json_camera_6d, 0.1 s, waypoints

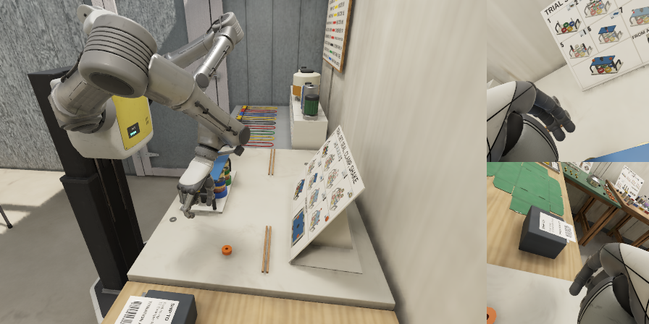R -121 136 735, 3 89 45, -57 39 -73, 37, tips 12 11 131, 17 82 124, 7 47 81, -11 44 71. L -80 -67 999, 4 89 46, -99 10 -10, 48, tips 13 -19 134, 25 -84 135, 7 -82 135, -11 -46 66. Base. Camera 583, -2 -89 -46
{"right": {"position": [-0.121, 0.136, 0.735], "rotation": [0.824, 0.229, -0.518, -0.565, 0.388, -0.728], "gripper": 0.037, "thumb": [0.012, 0.011, 0.131], "index": [0.017, 0.082, 0.124], "middle": [0.007, 0.047, 0.081], "ring": [-0.011, 0.044, 0.071]}, "left": {"position": [-0.080, -0.067, 0.999], "rotation": [0.135, 0.449, -0.884, -0.990, 0.095, -0.103], "gripper": 0.048, "thumb": [0.013, -0.019, 0.134], "index": [0.025, -0.084, 0.135], "middle": [0.007, -0.082, 0.135], "ring": [-0.011, -0.046, 0.066]}, "base": [0.000, 0.000, 0.000]}

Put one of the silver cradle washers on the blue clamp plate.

{"right": {"position": [-0.186, 0.156, 0.815], "rotation": [0.285, 0.432, -0.856, -0.958, 0.146, -0.245], "gripper": 0.026, "thumb": [0.013, 0.020, 0.126], "index": [0.018, 0.075, 0.122], "middle": [0.007, 0.047, 0.079], "ring": [-0.011, 0.044, 0.069]}, "left": {"position": [0.014, -0.064, 1.049], "rotation": [0.121, 0.449, -0.885, -0.992, 0.086, -0.092], "gripper": 0.050, "thumb": [0.013, -0.018, 0.133], "index": [0.025, -0.084, 0.135], "middle": [0.007, -0.083, 0.135], "ring": [-0.011, -0.044, 0.071]}, "base": [0.000, 0.000, 0.001]}
